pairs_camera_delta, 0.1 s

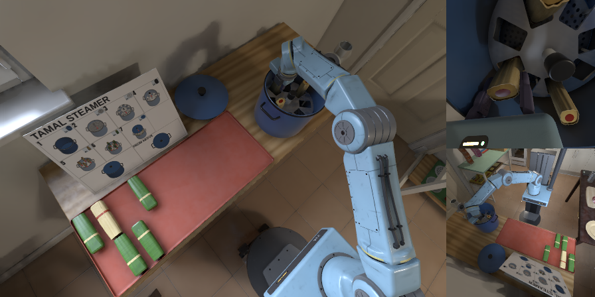R 236 -251 851, 5 26 97, 53 81 -24, 42. Base. Camera 1655, 8 -37 -93

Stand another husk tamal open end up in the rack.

rotation rx=+0.0 ry=+0.2 rz=+0.5 grip=+14 | base forward=+0 left=+0 turn_left=+0.0
